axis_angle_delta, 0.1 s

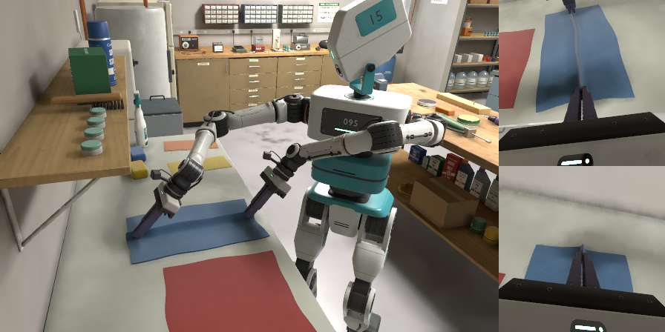R 680 -487 21, 49 -46 -74, -68 -73 0, 5. L 411 -241 21, 48 -44 -76, -68 -73 0, 5. Camera 1374 258 723, -80 -42 -43, -47 88 2

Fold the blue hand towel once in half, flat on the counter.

right position: 0.5 0.5 2.4; rotation: 0.90 -0.44 0.00 1.2; gripper: 0.0
left position: 0.6 0.6 2.1; rotation: 0.86 -0.36 -0.37 0.6; gripper: 0.0
